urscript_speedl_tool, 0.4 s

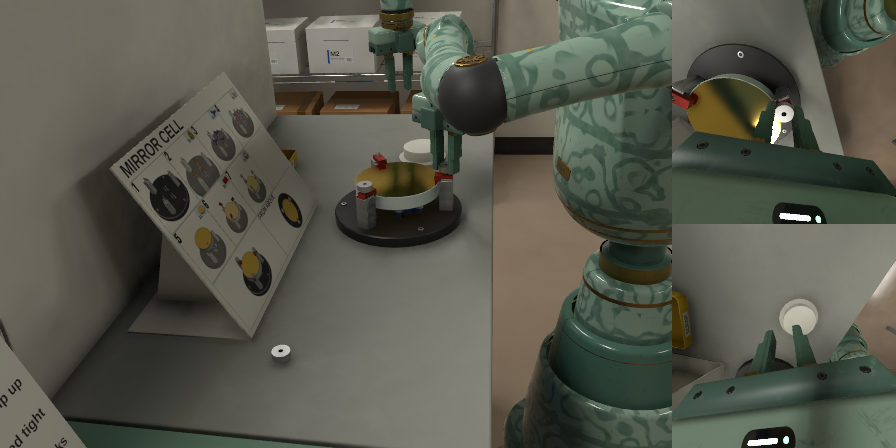R 99 429 1386, 0 100 -1, 95 0 32, 24. L 152 483 1083, 1 100 0, 66 -1 -75, 24. Base. Camera 587, -4 48 88, 100 8 0

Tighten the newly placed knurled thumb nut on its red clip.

speedl(in_tool([0.000, 0.000, 0.000, 0.00, 0.00, 0.00]), a=5) # right
rq_move(198) # right
speedl(in_tool([0.000, -0.001, 0.000, 0.00, -0.01, 1.94]), a=5) # left
rq_move(255) # left
set_base([0.000, 0.000, 0.000])
